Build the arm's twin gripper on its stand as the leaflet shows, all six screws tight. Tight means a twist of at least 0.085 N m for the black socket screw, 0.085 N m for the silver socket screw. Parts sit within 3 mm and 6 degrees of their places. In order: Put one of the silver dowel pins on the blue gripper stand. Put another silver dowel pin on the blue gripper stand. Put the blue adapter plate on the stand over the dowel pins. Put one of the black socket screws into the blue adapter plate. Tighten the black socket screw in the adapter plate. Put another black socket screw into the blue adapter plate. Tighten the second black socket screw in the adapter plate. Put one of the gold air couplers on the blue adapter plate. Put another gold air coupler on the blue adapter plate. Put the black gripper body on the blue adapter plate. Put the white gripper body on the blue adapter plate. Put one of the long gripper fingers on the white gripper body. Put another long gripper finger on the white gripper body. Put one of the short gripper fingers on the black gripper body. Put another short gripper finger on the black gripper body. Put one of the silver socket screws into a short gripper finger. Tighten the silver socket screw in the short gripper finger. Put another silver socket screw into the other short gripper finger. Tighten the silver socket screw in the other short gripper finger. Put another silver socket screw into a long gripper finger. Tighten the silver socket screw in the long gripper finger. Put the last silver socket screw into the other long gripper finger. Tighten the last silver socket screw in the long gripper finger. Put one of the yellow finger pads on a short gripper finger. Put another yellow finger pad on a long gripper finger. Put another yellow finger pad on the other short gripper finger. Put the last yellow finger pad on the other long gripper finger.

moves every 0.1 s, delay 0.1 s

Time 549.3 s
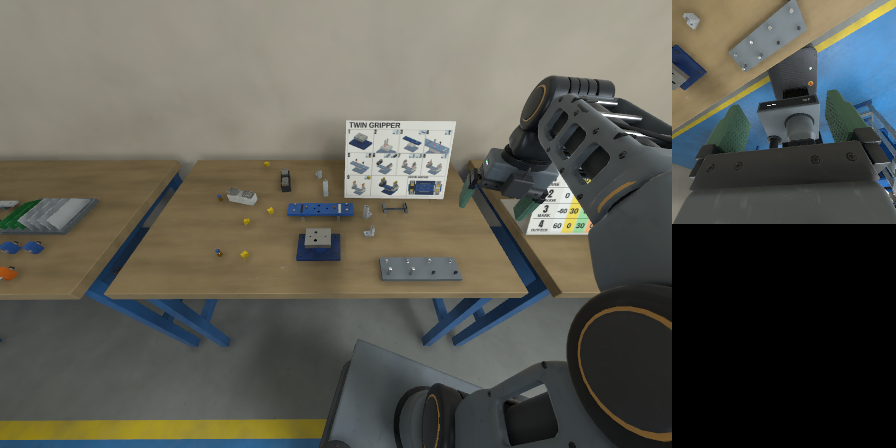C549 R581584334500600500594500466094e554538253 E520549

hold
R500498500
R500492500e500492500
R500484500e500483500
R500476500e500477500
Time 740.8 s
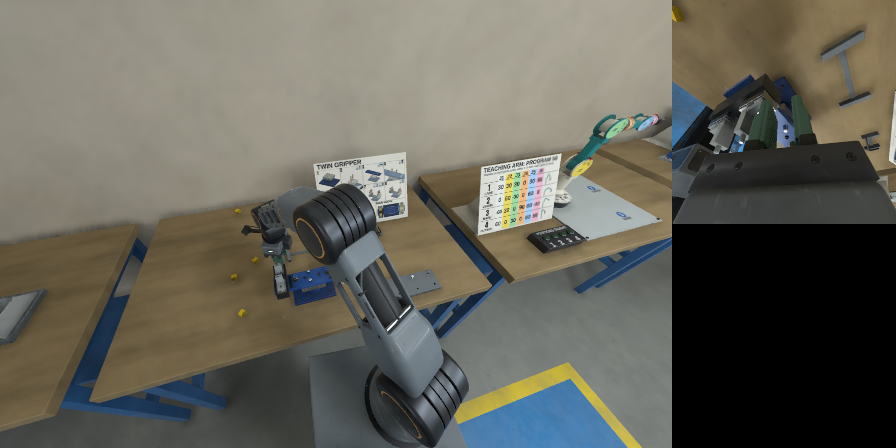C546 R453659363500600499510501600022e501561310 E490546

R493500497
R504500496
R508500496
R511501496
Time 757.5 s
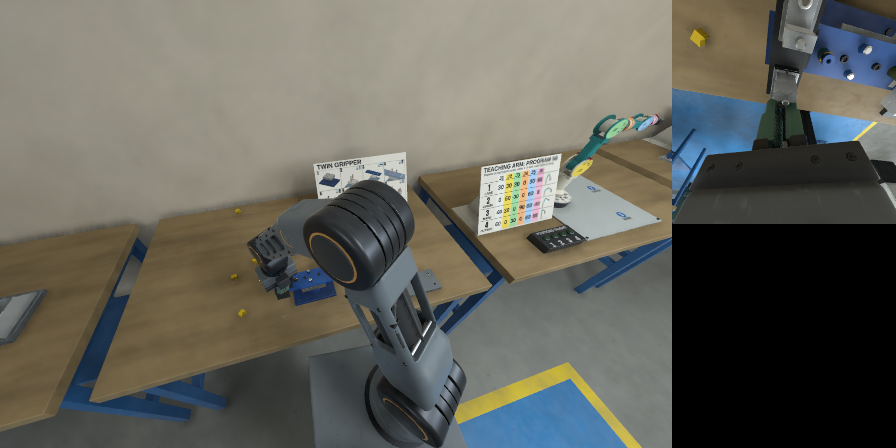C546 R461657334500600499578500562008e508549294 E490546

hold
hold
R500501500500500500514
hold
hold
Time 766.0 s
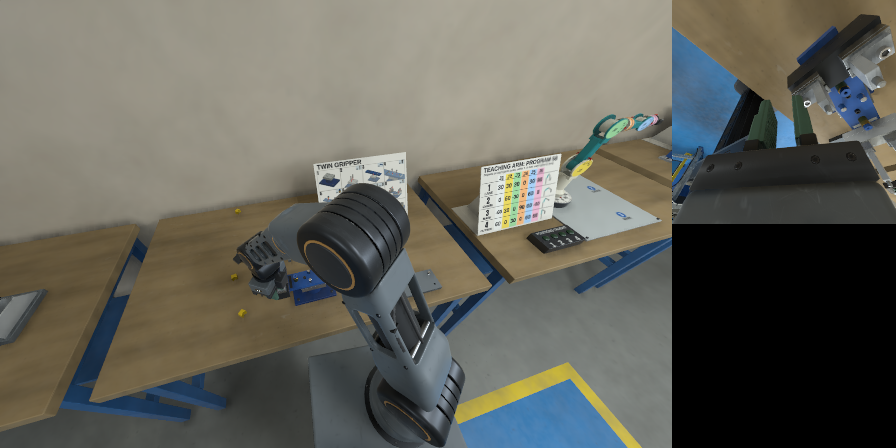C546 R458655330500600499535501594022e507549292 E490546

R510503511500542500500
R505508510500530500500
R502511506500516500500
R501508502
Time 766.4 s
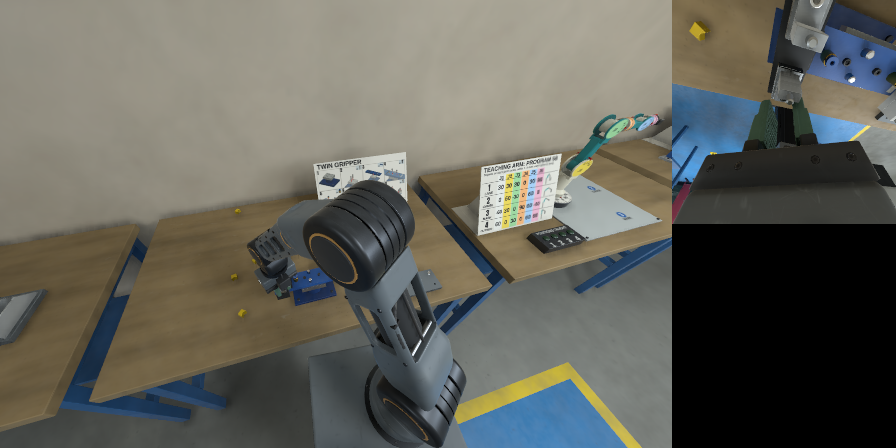C546 R461658334500600499576501565022e508549293 E490546

R500502500500502500500
hold
R500500500
R500500501500499500478
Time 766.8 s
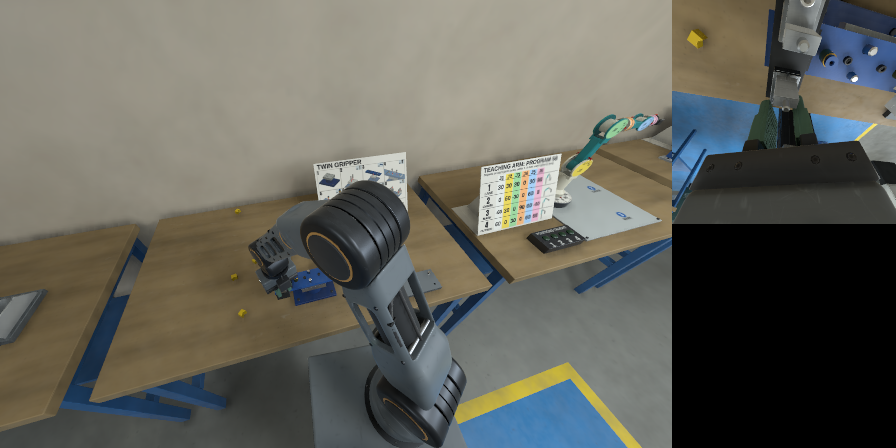C546 R461659334500600499579501562022e507549294 E490546

hold
hold
hold
hold
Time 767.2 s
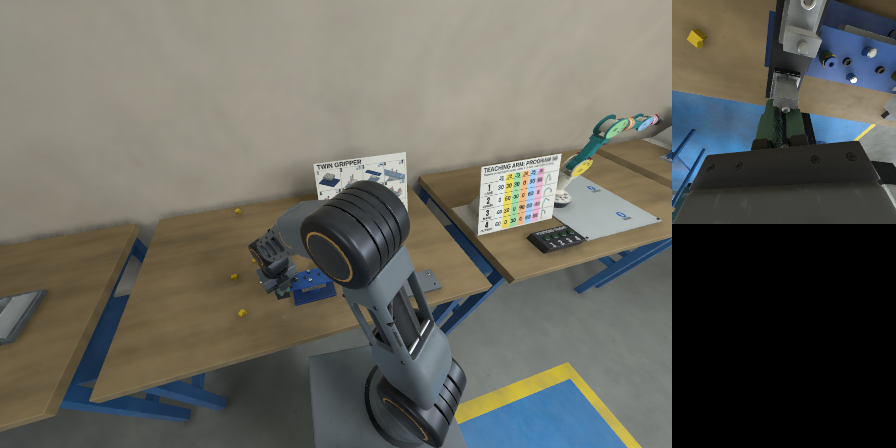C546 R461659334500600499578500563008e507549295 E490546

hold
R500500499500502500500
R499500499500512500500
R498500498500523500500
R497500498500529500500
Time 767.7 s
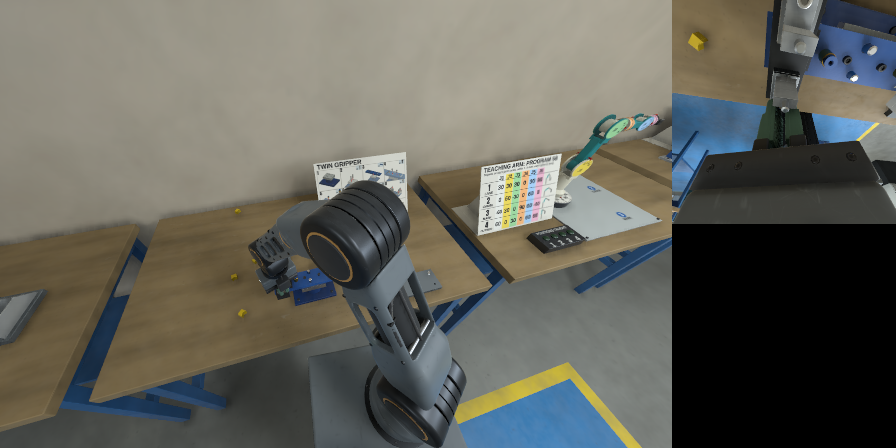C546 R461659334500600499582500557008e507549294 E490546

R497500498500530500500
R497500499500530500500
R496500499500531500500
R496500499500530500500
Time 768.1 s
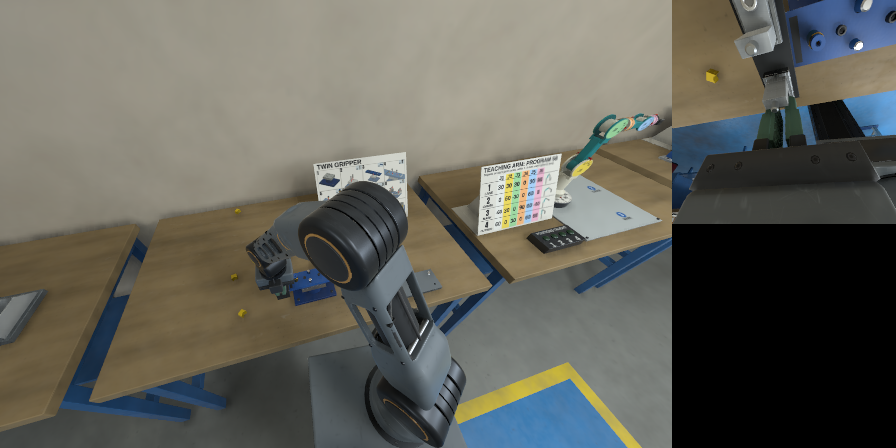C546 R460659333500600500598500518008e507550294 E490546

R496500500500529500500
R498500500500518501500
hold
hold
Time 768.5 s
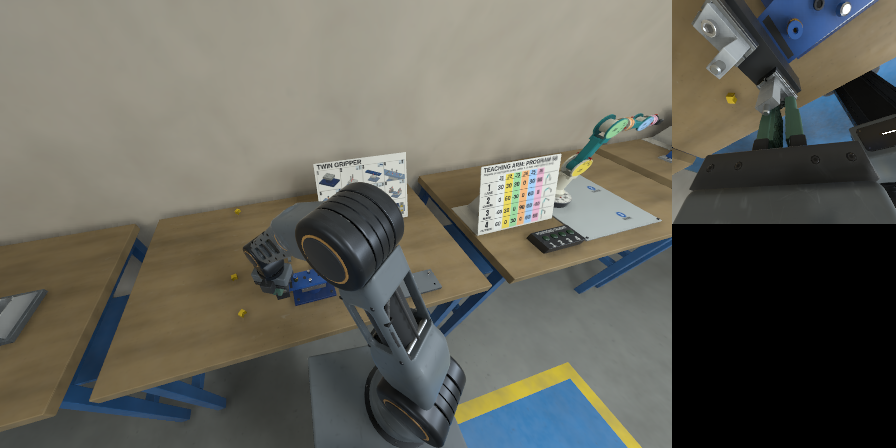C546 R459659333501600500598499481008e506550294 E490546

R499500500500501500510
R499500500500501500508
hold
hold
hold
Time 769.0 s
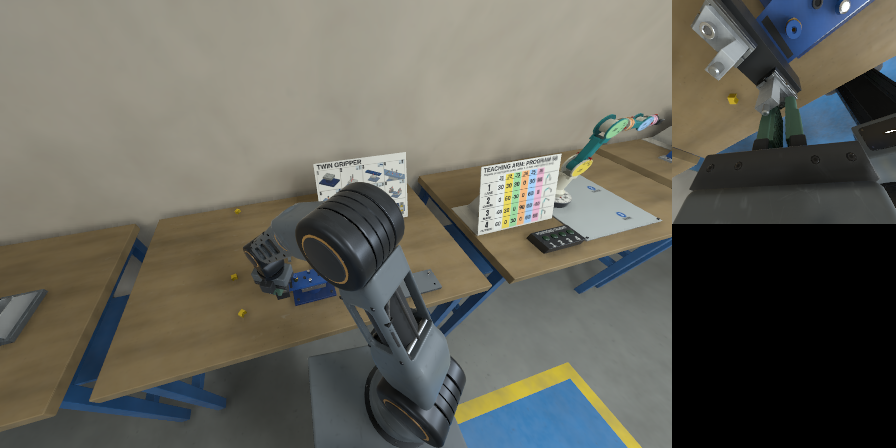C546 R459659333500600500598500480011e506550294 E490546

R500500500
R501500500500497500500
R502500500500482500500
R504500500500465500500
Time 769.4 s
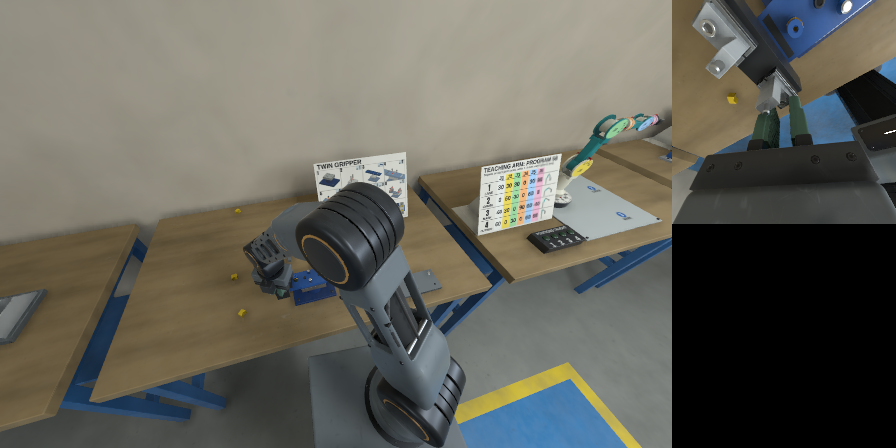C546 R459659333500600500599500484016e506550294 E490546

R505500500500457500500
R505500501500456500500
R505500502499455500500
R504500502499459500500
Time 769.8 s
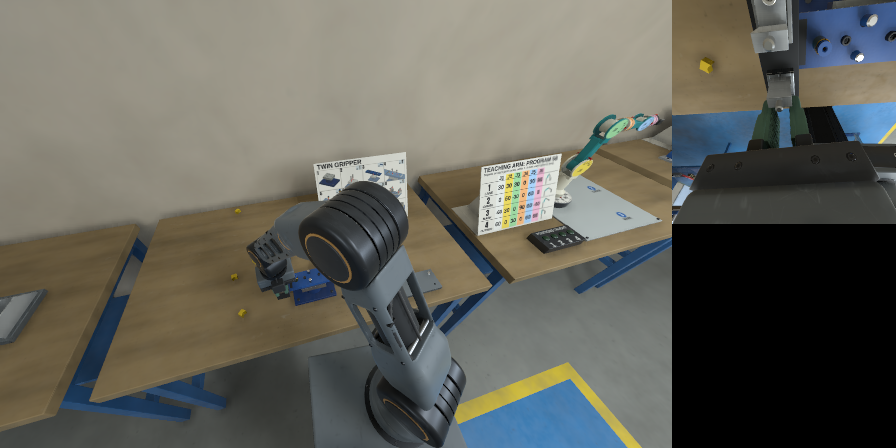C546 R460659334500600500590500544016e507550294 E490546

R502500502500473500500
R501500501
hold
hold
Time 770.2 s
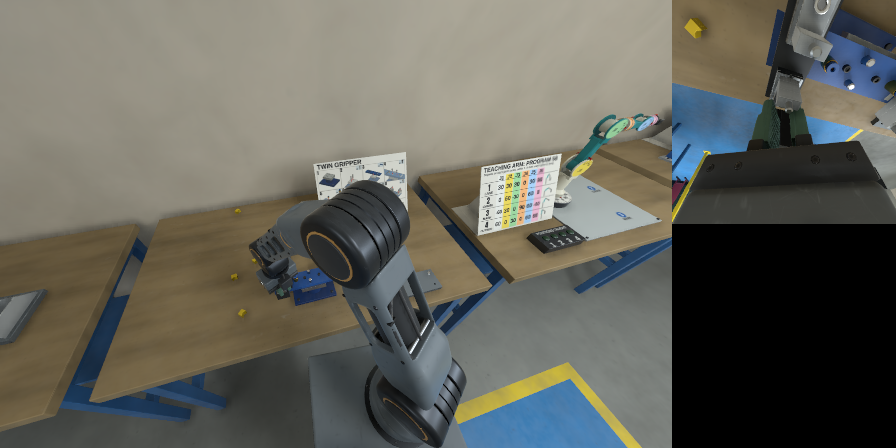C546 R461659334500600499571501570016e507549295 E490546

R500500500500500500484
hold
hold
hold
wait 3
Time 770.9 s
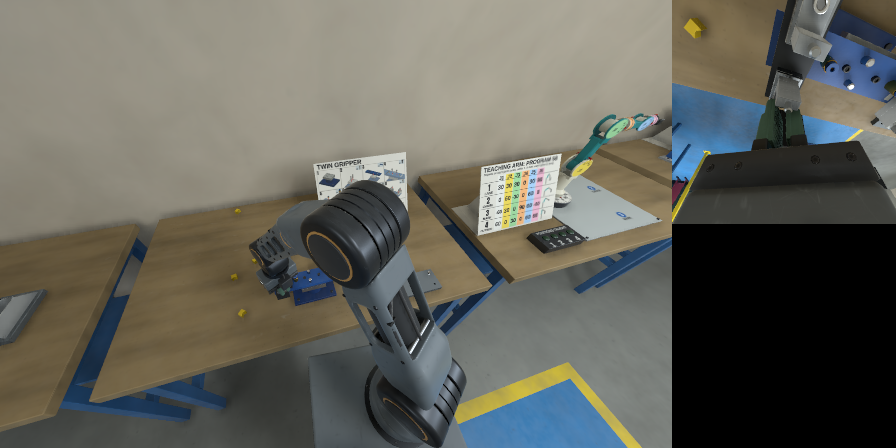C546 R461659334500600499571501570009e507549295 E490546

hold
R499500499500508500500
R498500498500521500500
R497500498500530500500
R497500498500533500500
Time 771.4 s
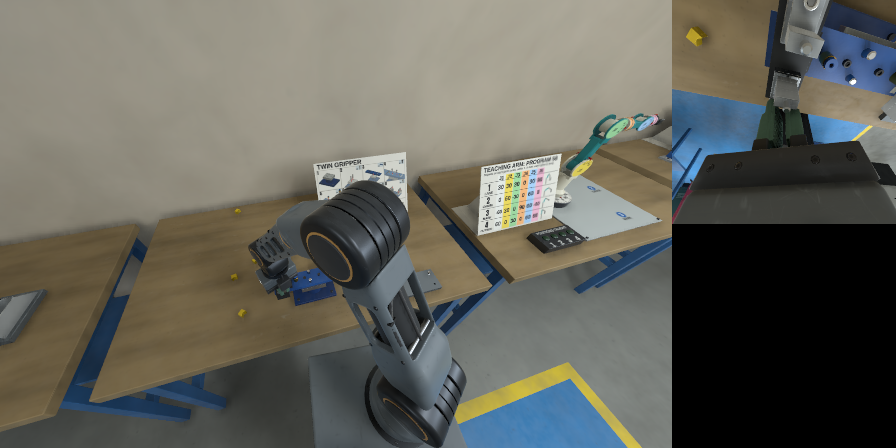C546 R461659334500600500580500560008e507549294 E490546

R496500498500534500500
R496500498500534500500
R496500499500533500500
R496500500500533501500
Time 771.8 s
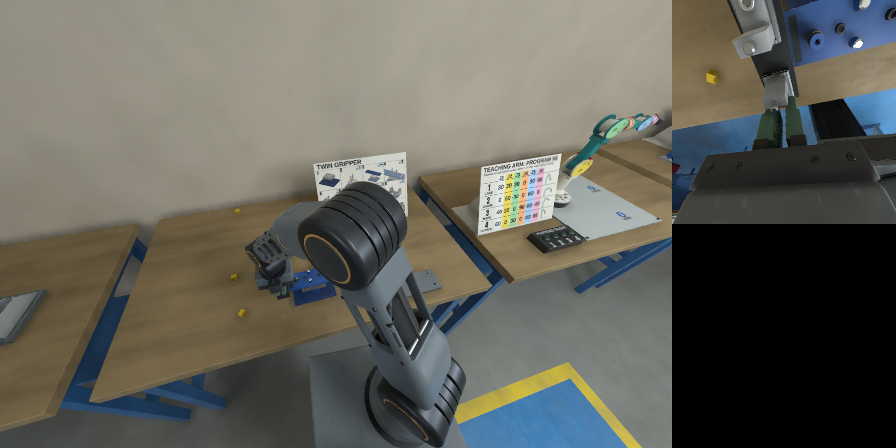C546 R460659333501600500599499515008e506550294 E490546

R497500501500526501500
R498500500500514500500
hold
hold
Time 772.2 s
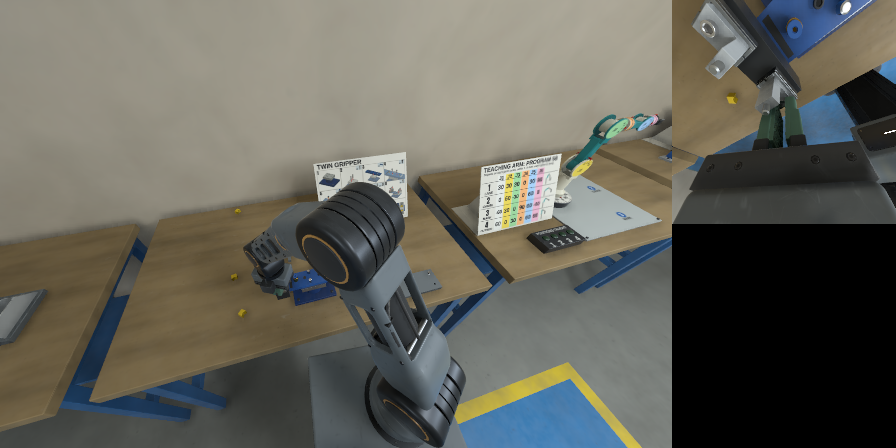C546 R459659333501600500598499481008e506550294 E490546

R499500500500500501510
R499500500500500501508
hold
hold
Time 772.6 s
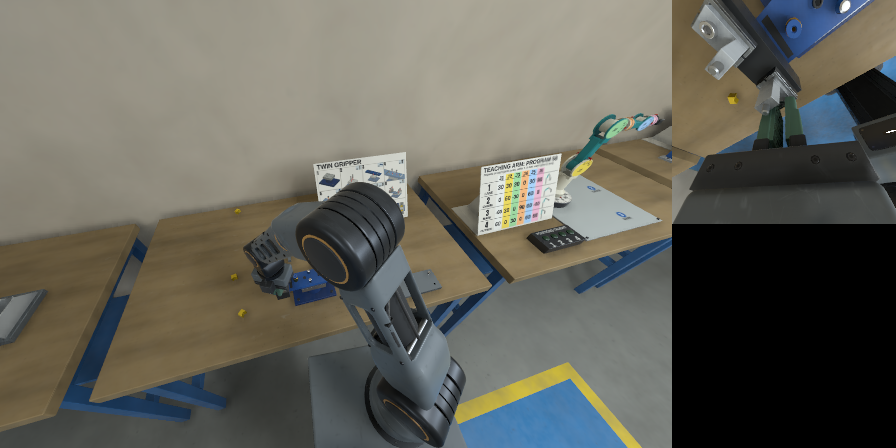C546 R459659333500600500598500480008e506550294 E490546

hold
hold
R501498500
R503489500
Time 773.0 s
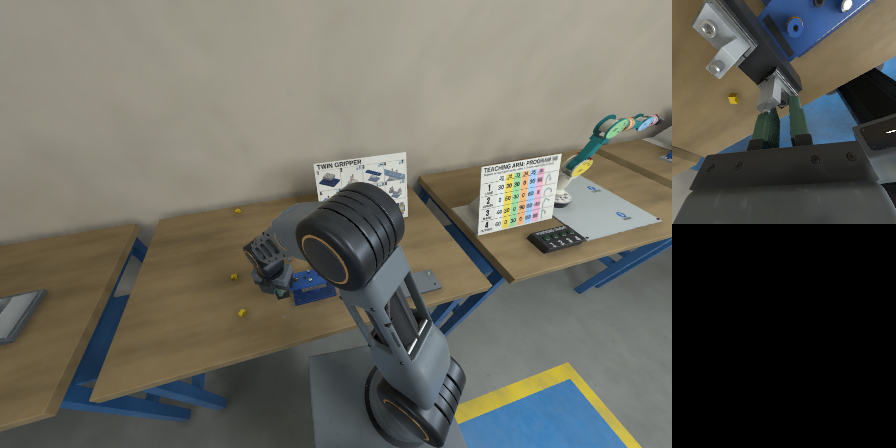C546 R458659333500600500598500480016e506550294 E490546

R507479499500499500500
R521477498500498500500
R535480497500497499500
R547486496499496499500
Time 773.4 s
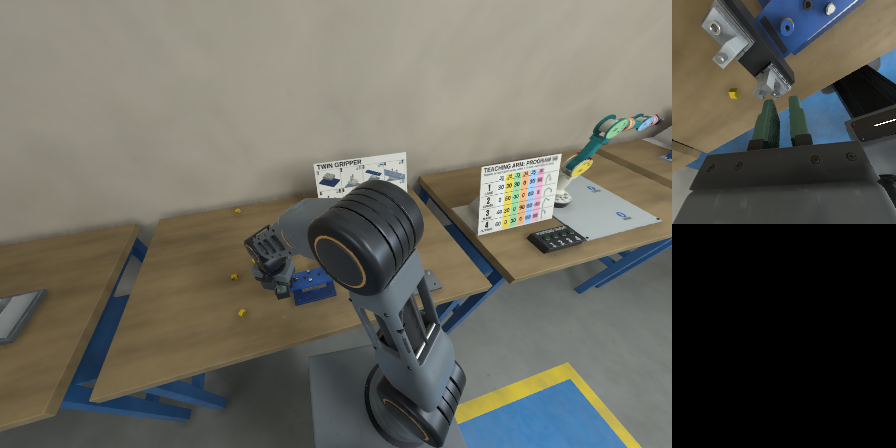C546 R462652333500600500598500481016e511546291 E490546

R552492497499495500500
R555498499500495500500
R555501501500494499500
R554504504500494499500
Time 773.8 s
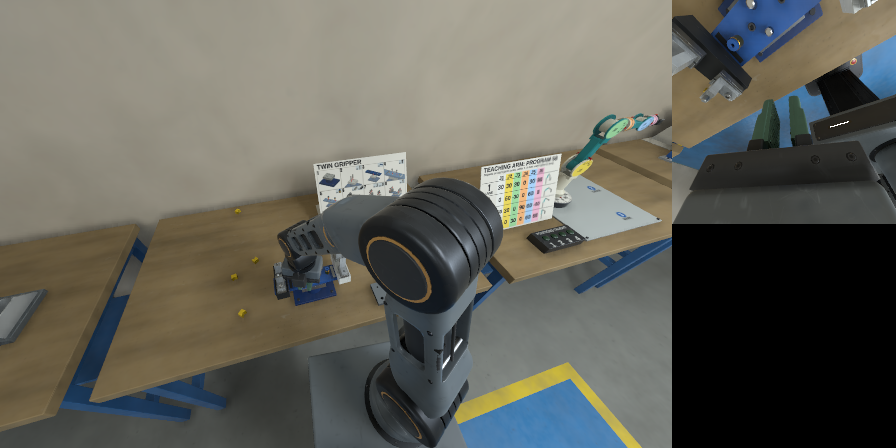C546 R483648332499600500599501488016e524541284 E490546

R554505506500493499500
R555507508500493499500
R554508509500493499500
R554510512501493499500
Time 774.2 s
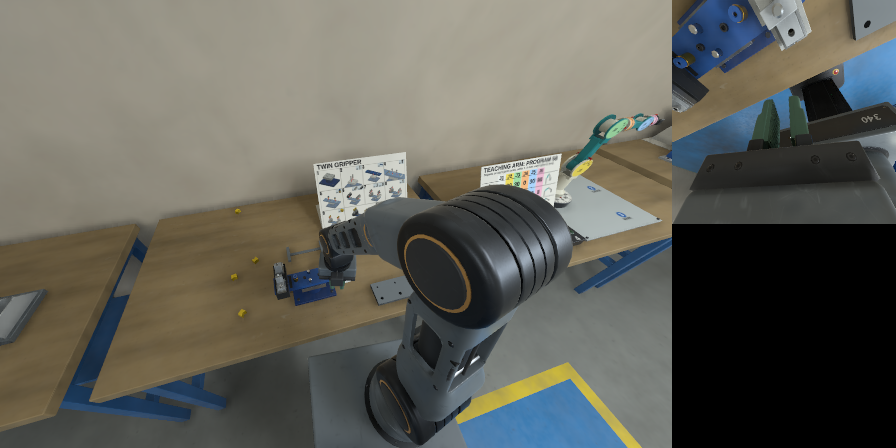C546 R506650334499600499600501497016e532540280 E490546

R553511515501492499500
R552512517500492499500
R551513518500493499500
R550514520500493499500
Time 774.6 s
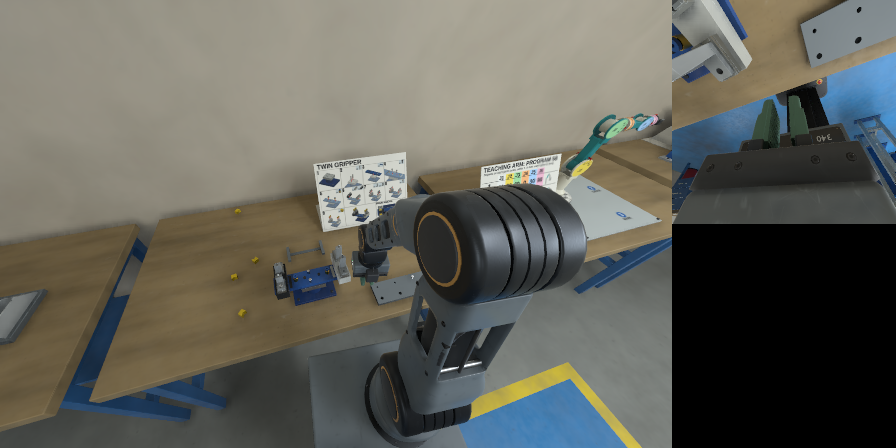C546 R527654340499600500600501508016e535540285 E490546

R549515522501493499500
R547517524501493499500
R547519525500494499500
R545521526500494499500
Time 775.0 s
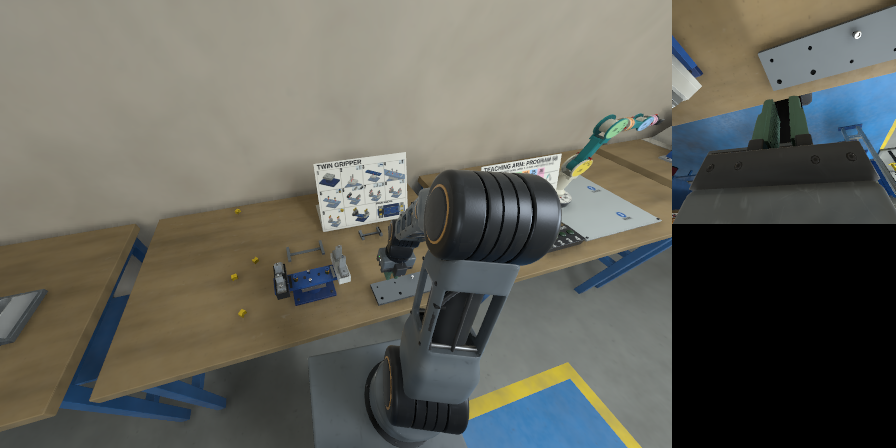C546 R548660349499600500598501517016e541544296 E490546

R543523528500494499500
R539527527501495500500
R535530525501496500500
R525530518500497499500
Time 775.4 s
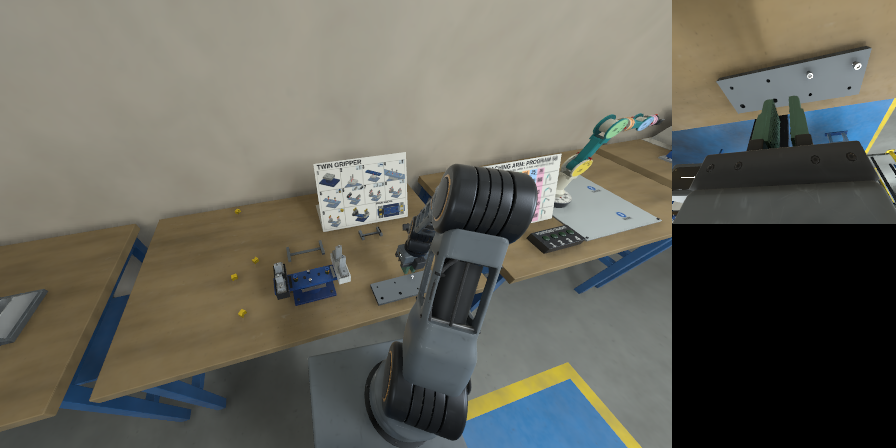C546 R565670359499600500597501525016e551552310 E490546

R514526511500498499500
R505516504
R501506501
hold
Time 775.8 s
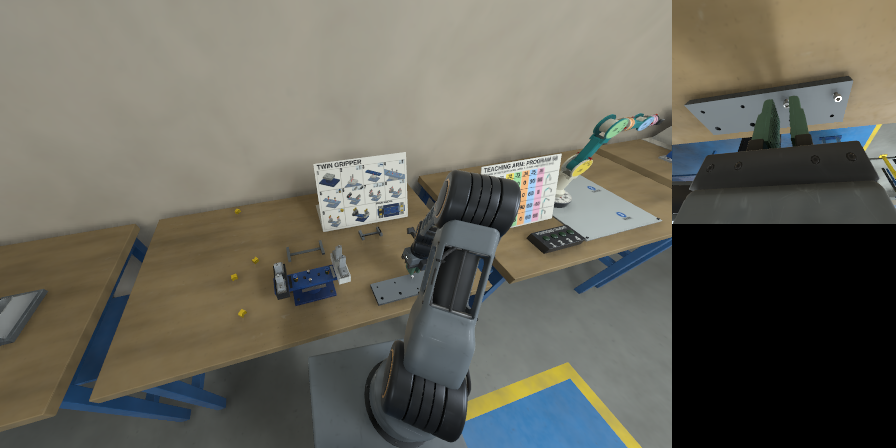C546 R572680364499600500596501528016e556560319 E490546

hold
R500507500500500500508
R501514499
R501517500
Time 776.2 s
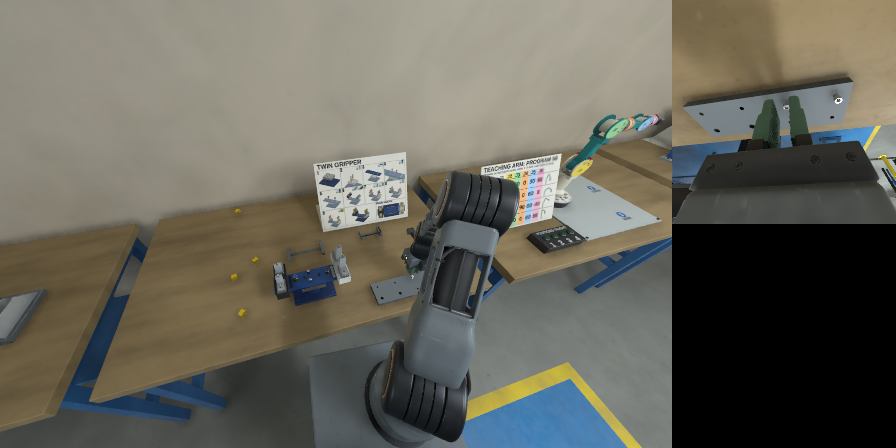C546 R572681364499600500596501528016e556561320 E490546

R500514500
R500508500
hold
hold
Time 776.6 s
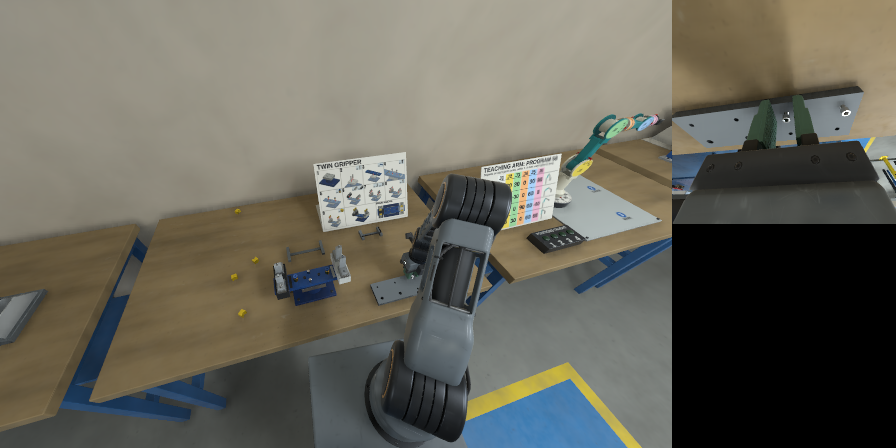C546 R572687364499600500596501528024e557564323 E490546

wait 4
R500500499
hold
hold
hold
